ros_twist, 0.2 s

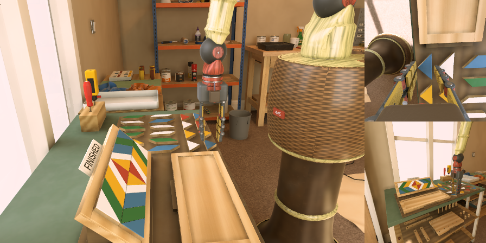R 462 -13 61, 0 1 -100, 97 -24 0, 43. Base. Camera 837 759 445, -31 -88 -37, -94 34 -1

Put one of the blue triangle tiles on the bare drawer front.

twist: {linear: {x: 0.001, y: -0.003, z: -0.014}, angular: {x: 0.00, y: 0.00, z: 0.00}}
gripper: {position: 0.043}
cmd_vel: {linear: {x: 0.000, y: 0.000}, angular: {z: 0.00}}
